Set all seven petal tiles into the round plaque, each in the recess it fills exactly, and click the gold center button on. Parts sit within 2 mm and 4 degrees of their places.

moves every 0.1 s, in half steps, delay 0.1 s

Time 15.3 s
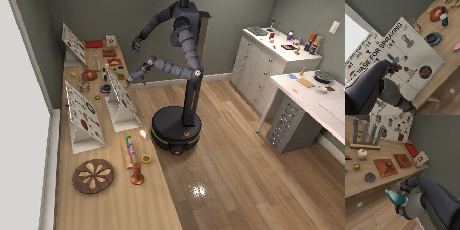C541 R433739751500600500420500561023t515527624i524565625m506565625r490543556l478542551e477685813 L452731598500600500600500508096t515512623i521394624m504394625r487393622l472396602e554696584

R501498504502502500500
R500500500
R500500498500500500500
Rm500498500
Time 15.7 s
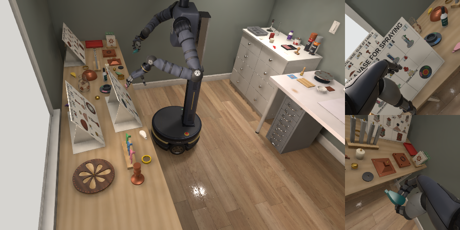C541 R434738752500600501421500561023t515527624i524565625m506565625r490543556l478542551e478685814 L452731598500600500600500508096t515512623i521394624m504394625r487393622l472396602e554696584

B500500504
B500500511
B500500519
B500500527
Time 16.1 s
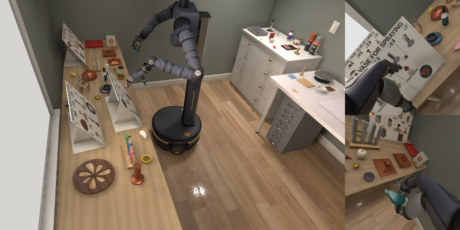C541 R433738752500600500420500560023t515527624i524565625m506565625r490543556l478542551e477685813 L453731597500600500600500508096t515512623i521394624m504394625r487393622l472396602e556696584

L502500498 B500500534
R500500498 B500500541
L502500500 B500500548
B500500554
